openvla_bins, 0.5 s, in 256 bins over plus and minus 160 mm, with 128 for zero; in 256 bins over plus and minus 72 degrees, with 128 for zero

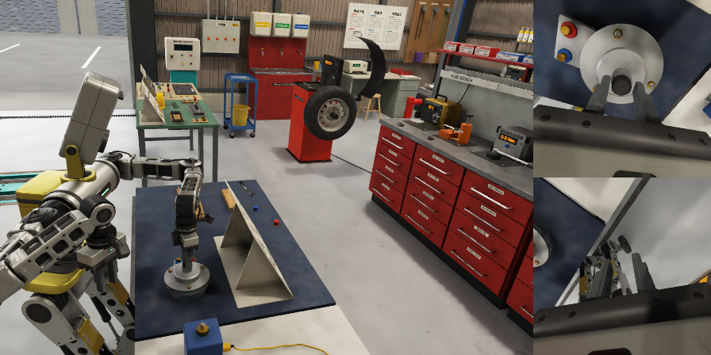R -399 264 950, -6 91 41, -39 35 -85, 29. L -261 273 1242, -6 91 41, 45 39 -80, 34. Base. Camera 886, 6 -91 -41

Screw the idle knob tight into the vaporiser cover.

128 128 128 128 128 128 68 128 128 128 127 146 136 45 128 128 128
